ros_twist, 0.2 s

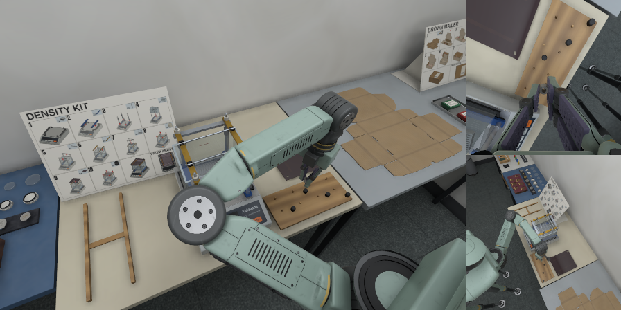R 509 -184 960, 0 -1 -100, -99 -17 0, 12. Base. Camera 325 251 1542, 50 -41 -76, -62 -79 1

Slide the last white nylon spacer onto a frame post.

twist: {linear: {x: 0.086, y: 0.139, z: 0.210}, angular: {x: 0.00, y: 0.00, z: 0.00}}
gripper: {position: 0.000}
cmd_vel: {linear: {x: 0.000, y: 0.000}, angular: {z: 0.00}}
